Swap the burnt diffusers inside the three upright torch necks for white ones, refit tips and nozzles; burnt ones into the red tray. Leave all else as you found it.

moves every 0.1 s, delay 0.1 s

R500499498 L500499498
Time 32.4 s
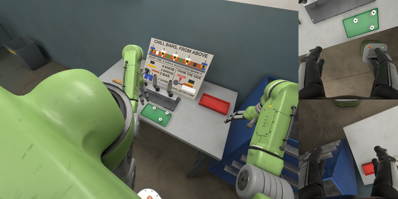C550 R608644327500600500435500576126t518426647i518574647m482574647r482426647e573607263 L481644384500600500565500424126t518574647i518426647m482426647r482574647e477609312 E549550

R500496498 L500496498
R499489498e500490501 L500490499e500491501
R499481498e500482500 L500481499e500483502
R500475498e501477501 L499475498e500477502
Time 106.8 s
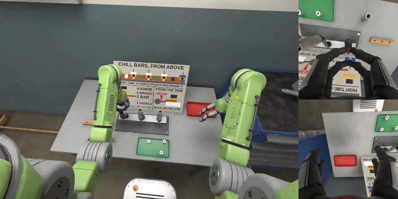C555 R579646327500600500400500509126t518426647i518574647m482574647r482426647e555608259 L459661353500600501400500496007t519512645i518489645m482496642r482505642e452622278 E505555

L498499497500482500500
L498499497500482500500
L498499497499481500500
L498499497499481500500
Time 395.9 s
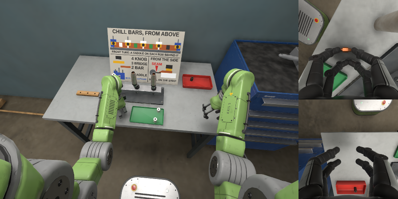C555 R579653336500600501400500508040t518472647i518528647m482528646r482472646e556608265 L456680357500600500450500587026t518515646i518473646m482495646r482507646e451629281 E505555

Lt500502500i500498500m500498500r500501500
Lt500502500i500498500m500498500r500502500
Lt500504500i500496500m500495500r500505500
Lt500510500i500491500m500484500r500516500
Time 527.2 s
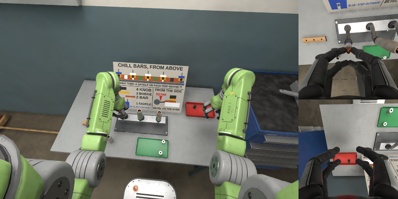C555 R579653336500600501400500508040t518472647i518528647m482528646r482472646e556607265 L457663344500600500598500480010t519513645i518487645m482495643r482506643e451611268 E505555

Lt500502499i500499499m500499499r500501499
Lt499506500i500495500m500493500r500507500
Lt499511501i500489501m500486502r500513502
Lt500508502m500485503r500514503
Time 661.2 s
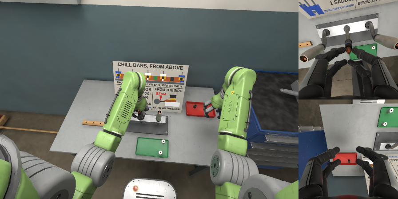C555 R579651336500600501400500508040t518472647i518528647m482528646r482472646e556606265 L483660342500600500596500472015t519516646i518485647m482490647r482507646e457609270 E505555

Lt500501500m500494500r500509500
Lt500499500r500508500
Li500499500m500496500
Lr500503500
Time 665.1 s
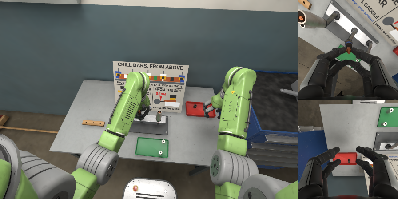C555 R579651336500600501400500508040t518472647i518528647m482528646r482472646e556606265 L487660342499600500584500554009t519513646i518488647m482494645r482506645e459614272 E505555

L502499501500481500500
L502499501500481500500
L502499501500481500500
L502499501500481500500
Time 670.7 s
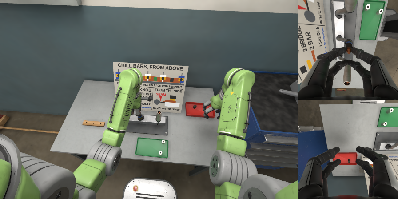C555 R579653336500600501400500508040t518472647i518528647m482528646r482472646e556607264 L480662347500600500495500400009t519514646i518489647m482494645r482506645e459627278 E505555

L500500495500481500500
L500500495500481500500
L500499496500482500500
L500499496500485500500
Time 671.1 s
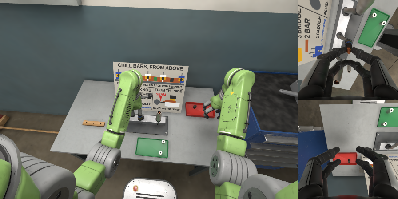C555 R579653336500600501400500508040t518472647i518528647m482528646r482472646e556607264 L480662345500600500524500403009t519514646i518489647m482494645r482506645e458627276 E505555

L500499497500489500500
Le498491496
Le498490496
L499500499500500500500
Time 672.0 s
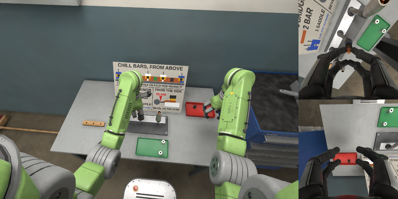C555 R579653336500600501400500508040t518472647i518528647m482528646r482472646e556607264 L480662344500600500540500408009t519514646i518489647m482494645r482506645e458627276 E505555

hold
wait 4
L500498499
L500497499
L499497499
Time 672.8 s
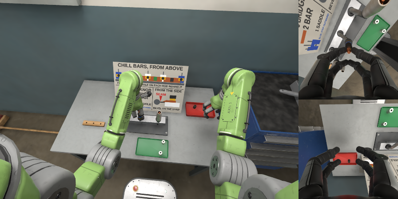C555 R579653336500600501400500508040t518472647i518528647m482528646r482472646e556607264 L480661344500600500540500408009t519514646i518489647m482494645r482506645e458627276 E505555

L499497499
L500497499
L500497499
L500497499
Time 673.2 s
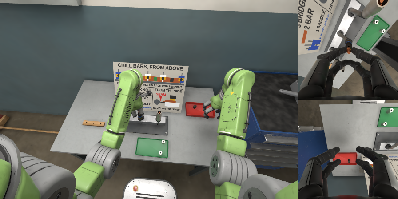C555 R579653336500600501400500508040t518472647i518528647m482528646r482472646e556607264 L480660344500600500540500408009t519514646i518489647m482494645r482506645e458626276 E505555

L499497499
L499498499
hold
hold
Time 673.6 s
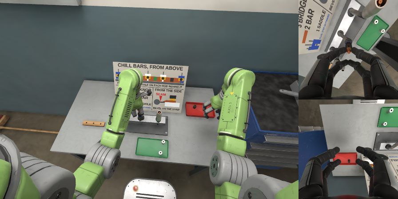C555 R579653336500600501400500508040t518472647i518528647m482528646r482472646e556607264 L480660344500600500540500408009t519514646i518489647m482494645r482506645e458625276 E505555

L499494499
L498489498
L496486498
L493484499
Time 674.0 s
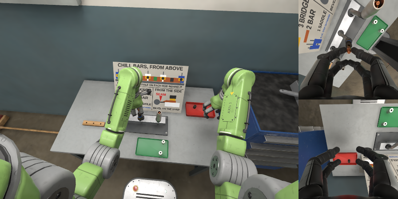C555 R579653336500600501400500508040t518472647i518528647m482528646r482472646e556607264 L480657344500600500540500408009t519514646i518489647m482494645r482506645e458623276 E505555

L488483500
R499499499 L484482500
R495498500 L479483501
R490497500 L474484502
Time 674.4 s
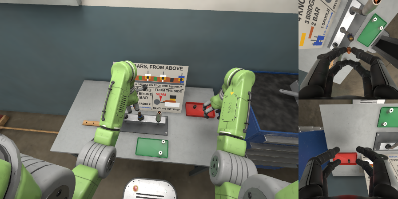C555 R579652336500600501400500508040t518472647i518528647m482528646r482472646e556607265 L474649345501600500540500408009t519514646i518489647m482494645r482506645e457616275 E505555

R486496500e497505501 L469486503
R482495501e496508502 L467488503
R478494502e495506503 L464492502
R475494502t500501500 L462495502
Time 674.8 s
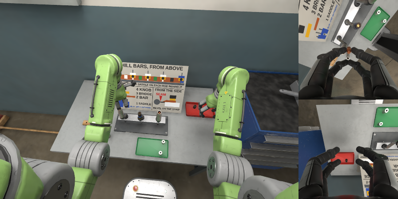C555 R572651337500600501400500508040t518472647i518528647m482528646r482472646e555609265 L461644346501600500540500408009t519514646i518489647m482494645r482506645e453610275 E505555

R473495502r500501500 L460498502e490495500
R470495502 L459500502e490497501
R468496503 L458502502e489499503
R466496504 L458505502e489501504
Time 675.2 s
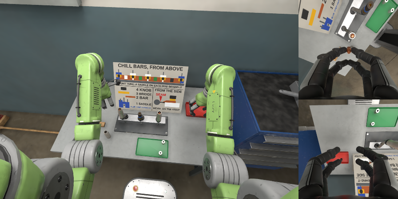C555 R560649338500600501400500508039t518473647i518528647m482528646r482472646e552609265 L443644348501600500540499408009t519514646i518489647m482494645r482506645e449608275 E505555

R464496505i500499500 L458509502
R462496505 L458513502501499501500
R460496505 L459516503
R460496506 L462520502
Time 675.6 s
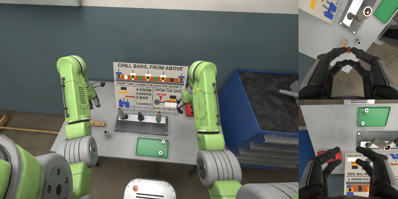C555 R544648341500600501400500508038t518473647i518527647m482528646r482472646e548609267 L425649349501600500541500409009t519514646i518489647m482494645r482506645e444610277 E505555

R459497506m500499500 L465525501
R459497505 L469527501
R460498505e486494511 L474531500
R461500505e486490511 L478534498e493513500
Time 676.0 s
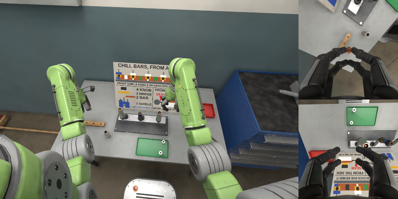C555 R526647344501600501400501508038t518473647i518527647m482527646r482472646e542609272 L410660350501600500541500409009t519514646i518489647m482494645r482506645e438616280 E505555

R462500505 L482535498
R464500505t500501500i500499500r500501500 L486535498
R465501505 L490536499
R465502505 L493535500
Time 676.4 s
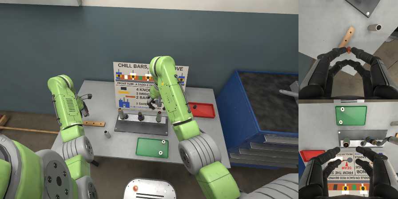C555 R509647347501600500400501508037t518473647i518527647m482527646r482473646e536606277 L402676350501600500541500409009t519514646i518489647m482494645r482506645e436621281 E505555

R468502504 L497532500
R471503503500500501500 L499530499
R474505503 L500527499
R477506503 L500524499
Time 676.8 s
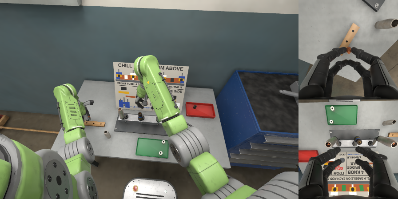C555 R495649349501600500400501508036t518474647i518526647m482527646r482473646e529606282 L400691350500600500541500409009t519514646i518489647m482494645r482506645e435626281 E505555

R481507501m500499500 L501520499
R485509500 L501517498
R491510499 L501513499
R497509499 L501510499
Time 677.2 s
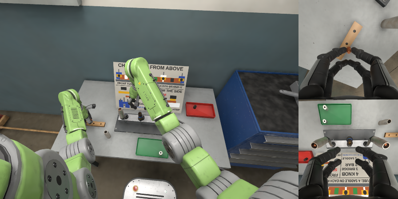C555 R486653350500600500400500508036t518474647i518526647m482526646r482473646e524607285 L400699350500600500541500409009t519514646i518489647m482494645r482506645e435628281 E505555

R500505499 L501505499
hold
hold
hold
hold
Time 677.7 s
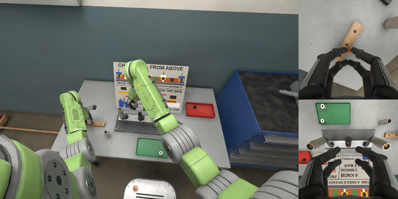C555 R486655350500600500400500508036t518474647i518526647m482526646r482473646e523609285 L400702350500600501541500409009t519514646i518489647m482494645r482506645e434629281 E505555

hold
R502499499
R503499499
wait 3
R500501498
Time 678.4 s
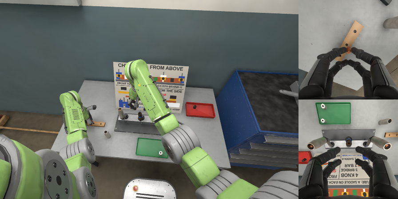C555 R486655350500600500400500508036t518474647i518526647m482526646r482473646e524609285 L400702350500600501541500409009t519514646i518489647m482494645r482506645e434629281 E505555

R500504498
R501508499
R501510499t500501500i500499500r500501500
R500512499t500504499i500495499m500495499r500505499
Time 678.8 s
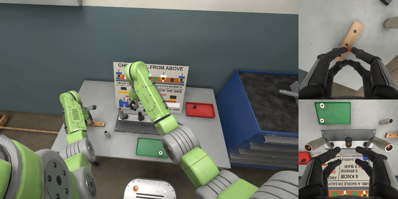C555 R486658350500600500400500508036t518474647i518526647m482526646r482473646e524610285 L400702350500600501541500409009t519514646i518489647m482494645r482506645e435629281 E505555

R500514499t500501500i500499500m500499500r500501500
R500514499
R500513498r500499501
R501512498501501500500
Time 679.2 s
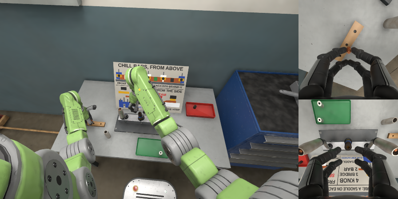C555 R486664350500600500400500508033t518475647i518524646m482524646r482475646e524613284 L400702350500600501541500409009t519514646i518489647m482494645r482506645e434629281 E505555

R501511499
R501508499
R501505499
hold
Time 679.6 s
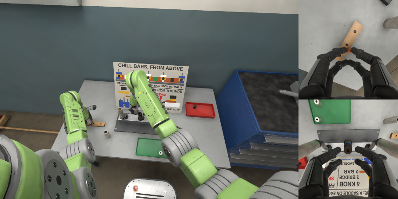C555 R486668350500600501400500509033t518475647i518525646m482525646r482475647e524615284 L400702350500600501541500409009t519514646i518489647m482494645r482506645e434629281 E505555

hold
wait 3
R502500498t500503500i500498500m500498500r500503500
Rt500502500
R501499498t500506499i500492498m500493499r500508498
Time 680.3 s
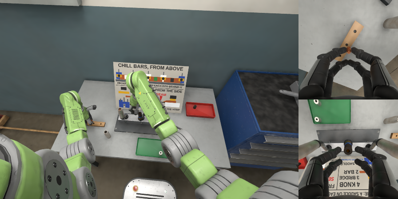C555 R486669350500600501400500509031t518477647i518524646m482524646r482476647e524616283 L400702350500600501541500409009t519514646i518489647m482494645r482506645e435629281 E505555

Rt500502500i500497500m500497500r500502500
Rt500504499i500495499m500495499r500506499
Rt500499500i500501501m500501501r500499501
Rt500502501i500499501m500499501r500501501
Rt500503501i500497501m500497501r500504501
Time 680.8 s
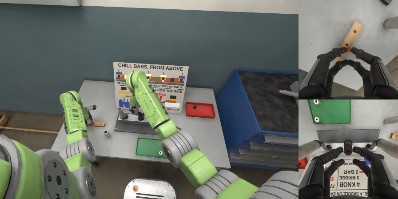C555 R486669350500600501400500509023t518480646i518519646m482520646r482481646e524616283 L400702350500600501541500409009t519514646i518489647m482494645r482506645e435629281 E505555

Rt500504500i500496500m500496500r500505500
Rt500506500i500495500m500495500r500506500
Rt500501500i500499500m500495500r500506500
Rm500495500r500505500
